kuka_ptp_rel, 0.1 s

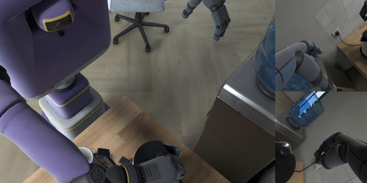R joints 97 7 -147 27 -145 -45 -97, 710 -106 300, 34 32 -88, 39 81 44, 0, tips 17 35 105, 26 43 106, 7 43 106. L joints 87 33 -52 97 57 -104 48, 540 191 450, 0 0 -100, -100 0 0, 83, tips 17 11 104, 26 -92 107, 7 -92 107. Torso joints 522. Camera 778 -282 901, -39 40 -83, 72 69 -1

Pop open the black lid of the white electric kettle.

R: PTP_REL {A1 1.89, A2 0.89, A3 -0.01, A4 4.38, A5 0.12, A6 3.14, A7 -0.71}
R: SET_thumb({thumb_x 0.8, thumb_y -3.1, thumb_z 0.3})
R: SET_index({index_x 0.0, index_y 2.5, index_z 0.3})
R: SET_middle({middle_x 0.0, middle_y 3.0, middle_z 0.3})
L: PTP_REL {A1 0.00, A2 0.01, A3 0.01, A4 0.05, A5 0.01, A6 -0.03, A7 0.03}
